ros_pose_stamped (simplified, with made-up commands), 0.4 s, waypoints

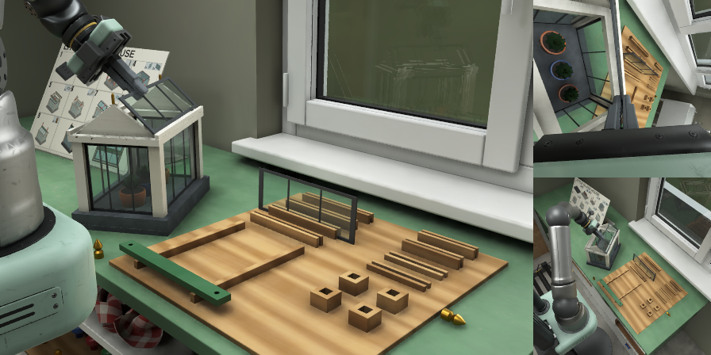R 449 333 1016, 40 -59 -71, 39 -59 71, 2. Camera -117 -582 1209, 66 68 -32, 72 -69 0
pose: {position: {x: 0.4494, y: 0.3330, z: 1.0165}, orientation: {x: 0.883, y: 0.270, z: 0.114, w: 0.366}}
gripper: {position: 0.0020}

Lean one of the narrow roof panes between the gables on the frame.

pose: {position: {x: 0.4474, y: 0.3346, z: 1.0073}, orientation: {x: 0.869, y: 0.266, z: 0.123, w: 0.399}}
gripper: {position: 0.0002}
